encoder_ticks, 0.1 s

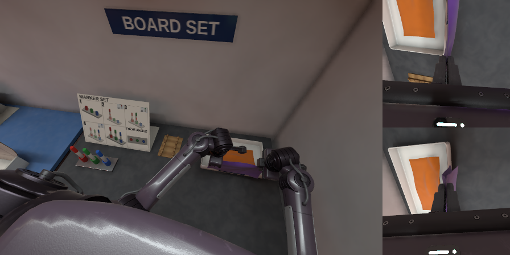R joints 3 2 -8 97 -22 -83 110, 515 -149 988, 28 4 -96, -94 -18 -28, 3. L joints 9 0 -22 94 -37 -95 -22, 476 55 998, 18 4 -98, -97 -16 -18, 2. Torso joints 946. Base. Camera 126 27 1650, 58 23 -79, 37 -93 0
2086,2076,1957,3154,1794,1103,3298,3,2152,2049,1797,3117,1630,972,1799,2,946,0,0,2048

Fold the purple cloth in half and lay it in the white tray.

2135,2027,2013,3104,1771,1026,3256,0,2163,2049,1781,3092,1644,987,1818,0,946,0,0,2048
